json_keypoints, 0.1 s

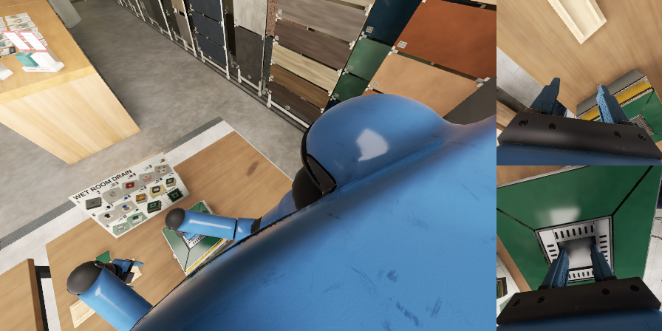R 377 41 112, 0 0 -100, -100 0 0, 39. L 369 293 171, 0 0 -100, 65 -76 0, 66. Base. Camera 83 -46 942, 41 -36 -84, -66 -75 0
{"right": {"points": [376.8, 40.8, 231.7, 406.4, 40.5, 111.7, 346.9, 40.7, 111.7]}, "left": {"points": [368.9, 293.0, 291.1, 397.2, 260.4, 171.1, 341.5, 326.1, 171.0]}, "base": [0.0, 0.0, 0.000]}

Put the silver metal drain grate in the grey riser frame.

{"right": {"points": [376.5, 41.2, 230.5, 407.8, 40.9, 110.5, 344.9, 41.2, 110.5]}, "left": {"points": [368.7, 293.0, 291.1, 397.2, 260.1, 171.2, 341.2, 326.3, 171.1]}}
